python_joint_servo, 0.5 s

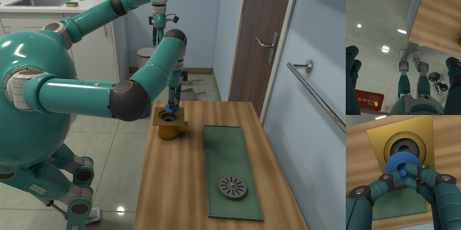R joints 111 68 -64 102 101 -97 -5, 508 -173 946, 0 5 -100, 39 92 4, 3, tips 0 -11 145, 12 10 147, -12 9 146. L joints 125 58 -63 90 -74 109 -26, 513 128 1048, 0 0 -100, 0 -100 0, 126, tips 0 75 145, 12 -74 147, -12 -74 147. Torso joints 380. Base. Camera 330 -944 1439, 18 80 -57, 98 -22 1
right.servo_j([1.944, 1.180, -1.123, 1.788, 1.766, -1.684, -0.087])
right.gripper.move(0.003)
right.move_thumb(0.000, -0.011, 0.145)
right.move_index(0.012, 0.010, 0.147)
right.move_middle(-0.012, 0.009, 0.146)
left.servo_j([2.182, 1.008, -1.105, 1.568, -1.291, 1.898, -0.447])
left.gripper.move(0.126)
left.move_thumb(0.000, 0.075, 0.145)
left.move_index(0.012, -0.074, 0.147)
left.move_middle(-0.012, -0.074, 0.147)
torso.move(0.380)
base.move(0.000, 0.000, 0.000)

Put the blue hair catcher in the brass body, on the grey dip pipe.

right.servo_j([1.927, 1.166, -1.122, 1.825, 1.765, -1.662, -0.043])
right.gripper.move(0.000)
right.move_thumb(0.000, -0.007, 0.144)
right.move_index(0.012, 0.007, 0.146)
right.move_middle(-0.012, 0.007, 0.145)
left.servo_j([2.182, 1.009, -1.105, 1.569, -1.291, 1.897, -0.446])
